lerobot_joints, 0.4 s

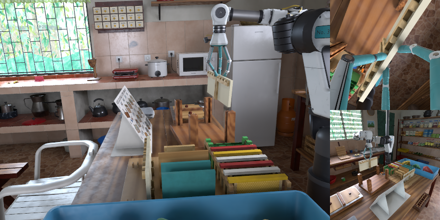R joints 78 138 -69 115 -80 96 -17, 107 -595 332, -1 -6 -100, -100 6 1, 32, tips 0 -1 198, 28 18 200, -28 18 200. Torso joints 421. Base. Camera 634 544 496, -21 -94 -26, -97 22 -4
{"j1.pos": 78.0, "j2.pos": 137.7, "j3.pos": -69.0, "j4.pos": 115.3, "j5.pos": -80.0, "j6.pos": 96.3, "j7.pos": -16.6, "grip.pos": 18, "thumb_x.pos": 0.0, "thumb_y.pos": -1.2, "thumb_z.pos": 198.0, "index_x.pos": 27.7, "index_y.pos": 17.7, "index_z.pos": 199.9, "middle_x.pos": -27.5, "middle_y.pos": 18.1, "middle_z.pos": 199.6, "t1.pos": 421.0, "forward.pos": 0.0, "left.pos": 0.0, "turn_left.pos": 0.0}

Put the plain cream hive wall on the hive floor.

{"j1.pos": 76.5, "j2.pos": 136.3, "j3.pos": -70.4, "j4.pos": 114.2, "j5.pos": -81.2, "j6.pos": 96.1, "j7.pos": -15.9, "grip.pos": 20, "thumb_x.pos": 0.0, "thumb_y.pos": 17.6, "thumb_z.pos": 189.6, "index_x.pos": 25.5, "index_y.pos": 2.3, "index_z.pos": 197.8, "middle_x.pos": -26.2, "middle_y.pos": 3.3, "middle_z.pos": 197.7, "t1.pos": 421.0, "forward.pos": 0.0, "left.pos": 0.2, "turn_left.pos": 0.0}
